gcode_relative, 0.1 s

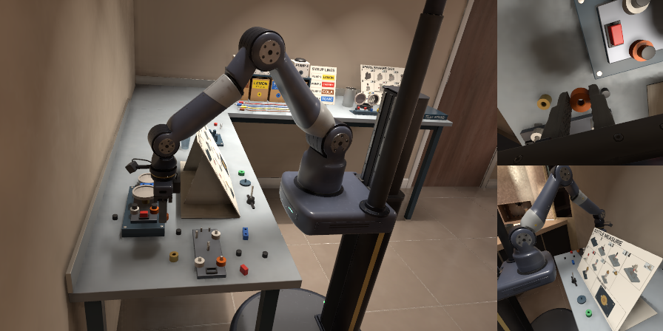R 559 110 91, 0 0 -100, 0 -100 0, 25. Base. Camera 554 989 676, -22 -88 -43, -98 19 11

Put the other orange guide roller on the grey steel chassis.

G91 G1 X-17.0 Y0.8 Z-2.0 A0.0 B0.0 C0.0 S15.0
